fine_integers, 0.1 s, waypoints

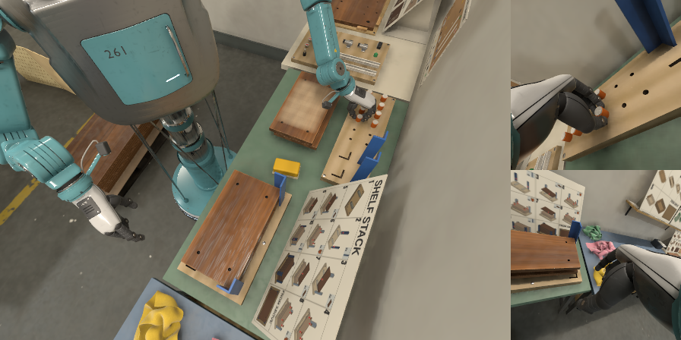R 433 -163 221, -1 25 -97, 100 -1 -1, 47, tips 16 4 125, 16 89 125, 6 44 74. L 319 596 49, 4 18 -98, -63 -76 -16, 13, tips 15 -30 124, 24 -59 126, 7 -57 125. Base. Camera 719 62 808, -43 13 -89, 41 91 -6
43293,-16282,22117,-20950,-20690,-2514,4686,1567,448,12461,1552,8916,12512,586,4351,7405,31907,59621,4869,-27854,9967,294,1304,1462,-3001,12415,2377,-5899,12581,656,-5712,12476,0,0,0

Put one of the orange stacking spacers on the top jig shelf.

43225,-16297,22142,-20933,-20769,-2568,4671,1583,434,12462,1636,8903,12552,588,4354,7383,31905,59683,6546,-27814,10074,285,0,1597,-3728,12211,2301,-5440,12415,642,-5469,12361,16,-43,4
